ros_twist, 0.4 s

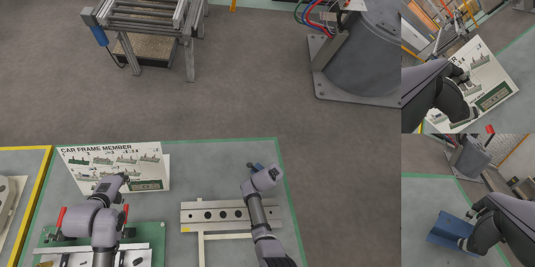R 456 -320 55, 0 0 -100, 57 -82 0, 21, tips 15 20 124, 22 68 126, 5 45 63, -12 42 56, -28 40 51. L 341 281 262, 0 0 -100, -100 0 0, 44, tips 15 -17 124, 23 -76 125, 5 -76 125, -11 -40 66, -27 -37 59. Base. Head 0 64. Camera 222 0 985, 44 0 -90, 0 -100 0

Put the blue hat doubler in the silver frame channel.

right_twist: {linear: {x: 0.003, y: 0.004, z: 0.085}, angular: {x: 0.00, y: 0.00, z: 0.38}}
right_gripper: {position: 0.006}
right_thumb: {thumb_x: 0.000, thumb_y: 0.000, thumb_z: 0.000}
right_index: {index_x: 0.000, index_y: 0.000, index_z: 0.000}
right_middle: {middle_x: 0.000, middle_y: 0.000, middle_z: 0.000}
right_ring: {ring_x: 0.000, ring_y: 0.000, ring_z: 0.000}
right_little: {little_x: 0.000, little_y: 0.000, little_z: 0.000}
left_twist: {linear: {x: 0.000, y: 0.000, z: 0.000}, angular: {x: 0.00, y: 0.00, z: 0.00}}
left_gripper: {position: 0.044}
left_thumb: {thumb_x: 0.000, thumb_y: 0.000, thumb_z: 0.000}
left_index: {index_x: 0.000, index_y: 0.000, index_z: 0.000}
left_middle: {middle_x: 0.000, middle_y: 0.000, middle_z: 0.000}
left_ring: {ring_x: 0.000, ring_y: 0.000, ring_z: 0.000}
left_little: {little_x: 0.000, little_y: 0.000, little_z: 0.000}
cmd_vel: {linear: {x: 0.000, y: 0.000}, angular: {z: 0.000}}
head: {pan: 0.00, tilt: 0.00}
